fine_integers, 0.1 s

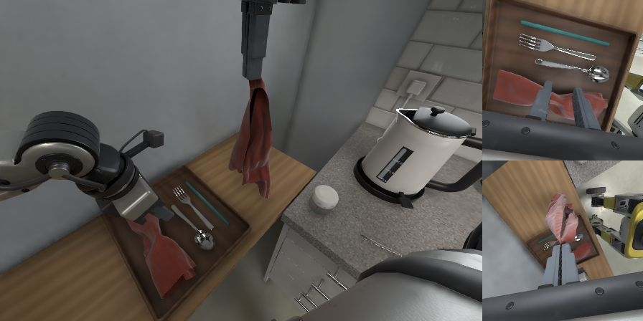R 363 -148 353, -1 4 -100, -99 -13 0, 2. L 356 51 107, 10 -22 -97, -92 -40 0, 31. Base. Head -22 45. Camera 115 -31 441, 66 -27 -71, -37 -93 0
36339,-14782,35323,-23450,20517,519,163,35578,5059,10727,25029,-16352,3118,3060,0,0,0,-3844,7847

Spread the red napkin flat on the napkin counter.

36331,-14809,35339,-23457,20510,521,0,35590,5055,10702,25025,-16351,3118,3060,6,0,0,-3832,7847
